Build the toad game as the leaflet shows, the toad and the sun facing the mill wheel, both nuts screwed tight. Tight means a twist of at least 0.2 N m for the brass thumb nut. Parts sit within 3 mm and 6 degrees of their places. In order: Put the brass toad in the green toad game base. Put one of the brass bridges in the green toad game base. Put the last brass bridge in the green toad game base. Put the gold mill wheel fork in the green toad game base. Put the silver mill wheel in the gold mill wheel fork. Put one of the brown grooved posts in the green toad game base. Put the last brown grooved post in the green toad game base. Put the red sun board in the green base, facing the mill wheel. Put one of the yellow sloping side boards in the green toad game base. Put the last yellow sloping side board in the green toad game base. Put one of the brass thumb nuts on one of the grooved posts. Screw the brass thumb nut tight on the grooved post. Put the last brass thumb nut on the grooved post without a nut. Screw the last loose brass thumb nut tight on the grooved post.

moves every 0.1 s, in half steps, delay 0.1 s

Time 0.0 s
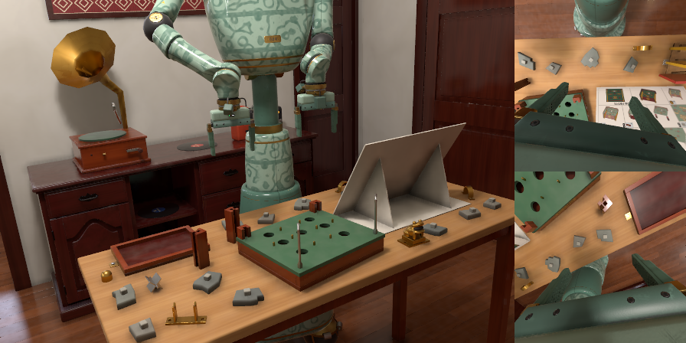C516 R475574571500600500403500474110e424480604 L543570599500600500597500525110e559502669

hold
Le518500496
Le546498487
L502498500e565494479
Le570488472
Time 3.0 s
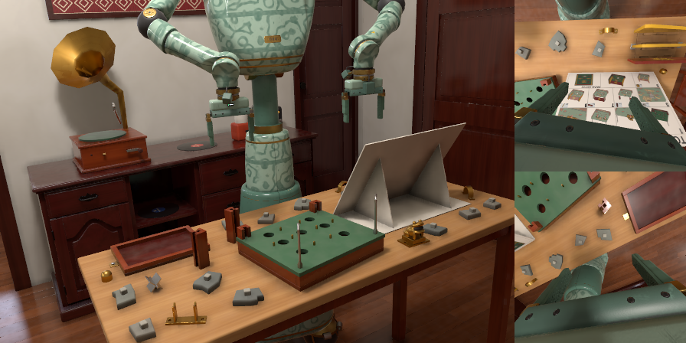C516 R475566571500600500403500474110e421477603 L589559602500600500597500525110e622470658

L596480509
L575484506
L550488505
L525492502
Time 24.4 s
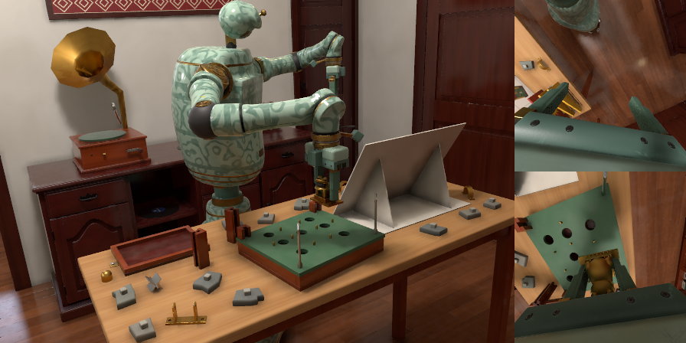C516 R536591505500600501535501406044e465539517 L576556707500600500528500596110e544520769

R495524503498564500500
R495526503500564500500
R497524503500564500500
R494524501500564500500
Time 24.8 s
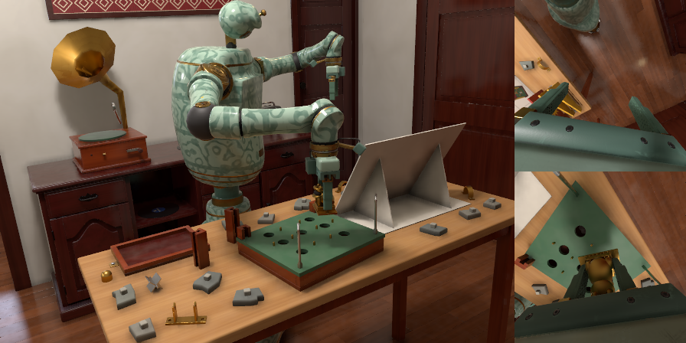C516 R535596506500600500495500400044e464540517 L576556707500600500528500596110e544520769

R495524503500564500500
R495524503500564500500
R497526503500564500500
R496526501500562500500
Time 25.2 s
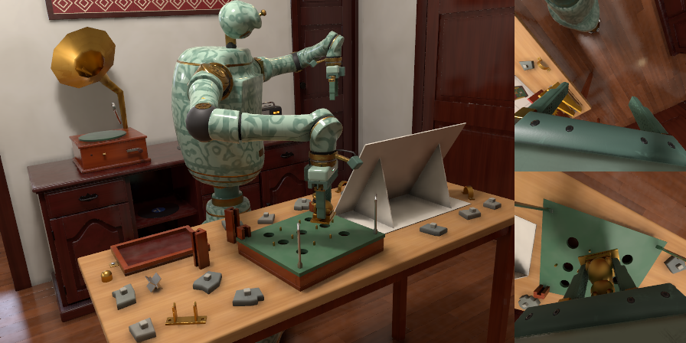C516 R534602506500600500450500413044e464541517 L576556707500600500528500596110e544520769

R496524501500556498500
R497522503500546498500
R497528503500530500500
R497534503500516500500
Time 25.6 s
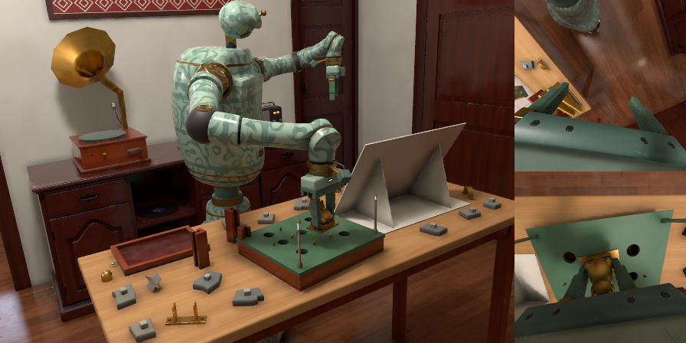C516 R534608506501600500422501438044e463542518 L576556707500600500528500596110e544520769

R498524500
hold
hold
hold
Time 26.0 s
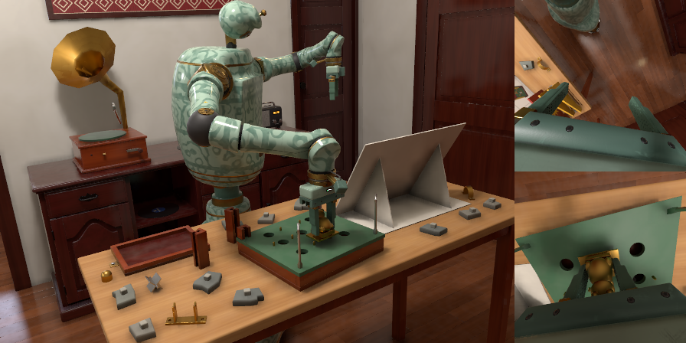C516 R534613506501600500419501441044e464543518 L576556707500600500528500596110e544520769

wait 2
R498502500
R498506498
R498508500
R498508500
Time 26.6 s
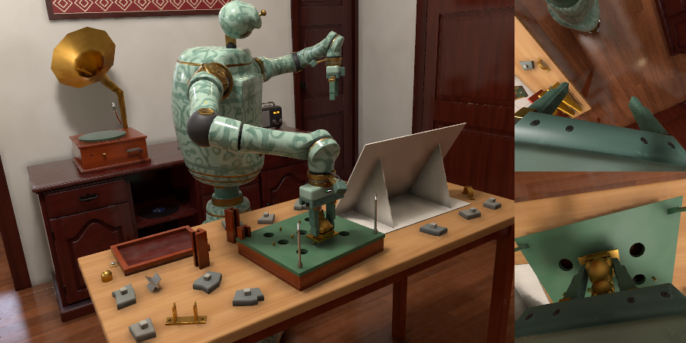C516 R533614506500600500419500441044e464544518 L576556707500600500528500596110e544520769

R498508500
R498508500
R500510500
R500510500
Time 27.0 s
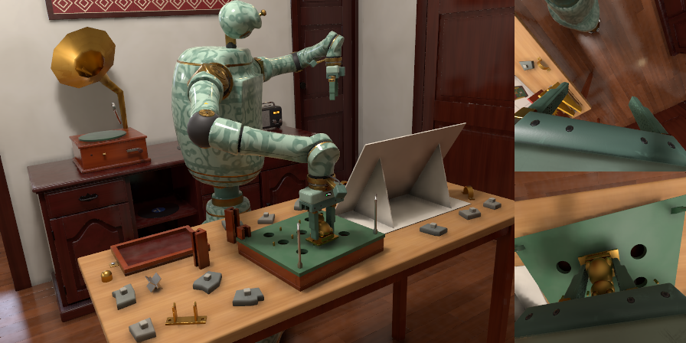C516 R533616506501600500419501441044e464545519 L576556707500600500528500596110e544520769

R498506502498500500500
hold
hold
hold
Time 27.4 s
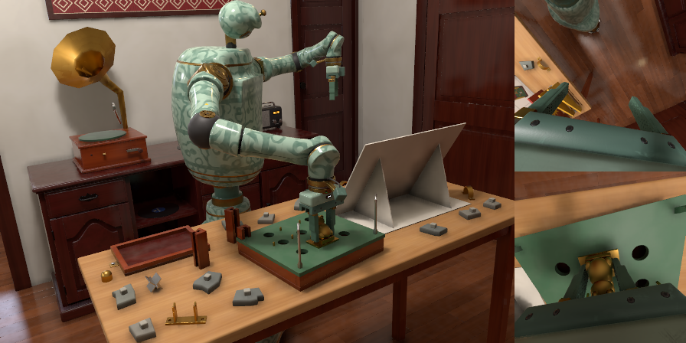C516 R533617506501600500419500441044e464545519 L576556707500600500528500596110e544520769

R500498500500500500500
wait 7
R498500500500500500516
hold
hold
hold
hold
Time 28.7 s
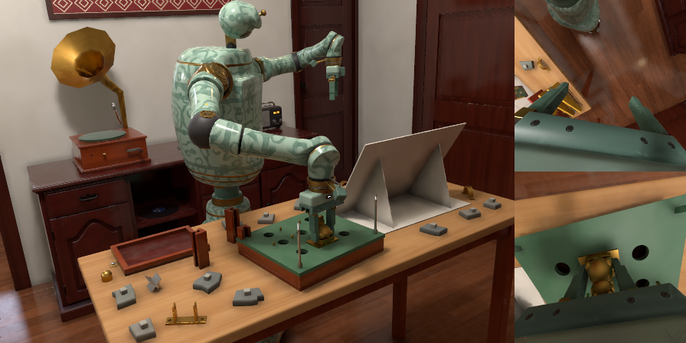C516 R533617506501600500419500441060e464545519 L576556707500600500528500596110e544520769

R500498500
hold
R500484500
R498466500
R500448500
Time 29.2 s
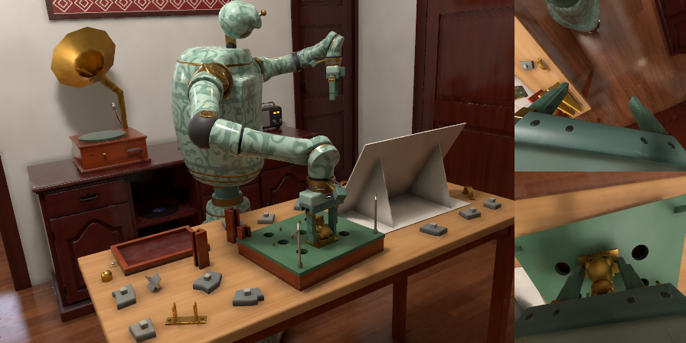C516 R533615506501600500419500441060e463544518 L576556707500600500528500596110e544520769

R500440500
R500434498
R500430500
R501430506500496502500
